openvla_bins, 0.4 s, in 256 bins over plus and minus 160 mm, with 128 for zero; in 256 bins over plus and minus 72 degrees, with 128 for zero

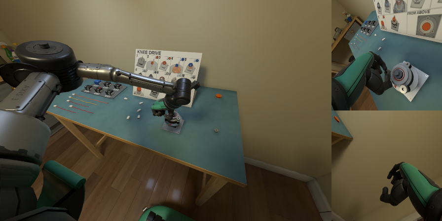R 569 132 284, 57 20 79, 5 -98 20, 15, tips 17 26 107, 17 68 108, 6 43 74, -10 40 66, -21 39 60. L -3 31 528, 4 74 67, 69 47 -55, 4, tips 17 -33 106, 18 -60 107, 7 -44 71, -10 -41 64, -21 -39 58. Base. Head 22 36. Camera 449, -5 -73 -68

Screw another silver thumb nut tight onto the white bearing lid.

128 128 128 128 128 128 38 128 128 128 128 128 128 128 128 128 128 128 128 128 128 128 129 127 131 132 190 186 0 128 128 128 128 128 129 128 128 126 128 128 126 129 127 127 128 128 128 128 128
